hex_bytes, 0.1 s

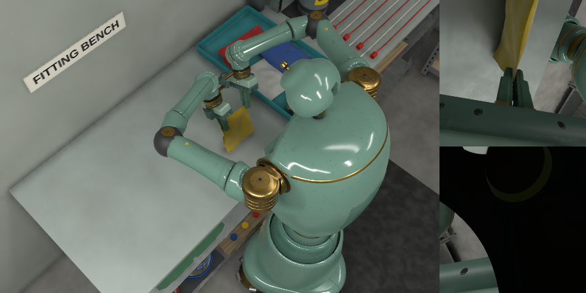R 109 1429 993, 17 89 -43, -65 43 63, 4. L 28 1443 902, 32 91 -27, 65 -42 -63, 4. Base. Camera 2330, 1 87 49, 100 -1 0

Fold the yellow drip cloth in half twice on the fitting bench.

80386B7E4800800800F0C80E7997E48067FB800F1B800800800
